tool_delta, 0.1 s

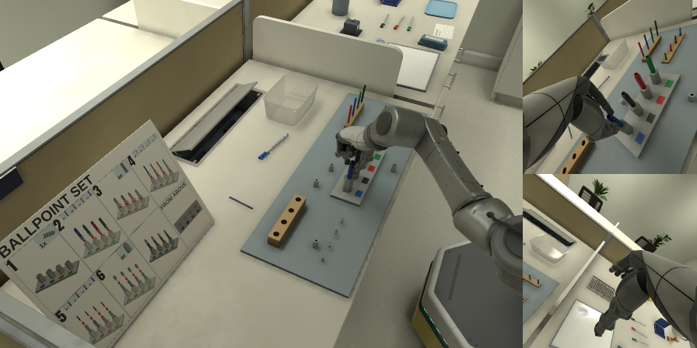R 477 447 1379, 0 100 0, -89 0 46, 104, tips 9 -10 133, 25 112 135, 7 113 135, -11 113 131. L 231 755 834, -3 100 4, 55 4 -84, 9, tips 15 -32 134, 17 -66 135, 7 -49 68, -11 -47 61. Base. Camera 865, 0 69 73, 100 -1 0

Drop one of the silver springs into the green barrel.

L500500491500500500496t500498500i500501500m500502513r500503510 B500500500
